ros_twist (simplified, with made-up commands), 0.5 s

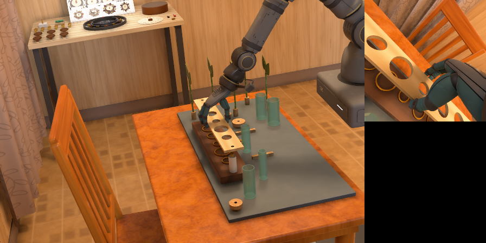R 544 25 123, 0 -1 -100, 100 10 0, 53, tips 12 7 104, 18 72 105, 3 72 105. Base. Camera 752 1483 845, -6 -90 -43, -99 12 -11

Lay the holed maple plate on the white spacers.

twist: {linear: {x: -0.001, y: -0.001, z: -0.004}, angular: {x: 0.00, y: 0.00, z: 0.00}}
gripper: {position: 0.038}
thumb: {thumb_x: 0.000, thumb_y: 0.000, thumb_z: 0.000}
index: {index_x: 0.000, index_y: 0.000, index_z: 0.000}
middle: {middle_x: 0.000, middle_y: 0.000, middle_z: 0.000}
cmd_vel: {linear: {x: 0.000, y: 0.000}, angular: {z: 0.000}}
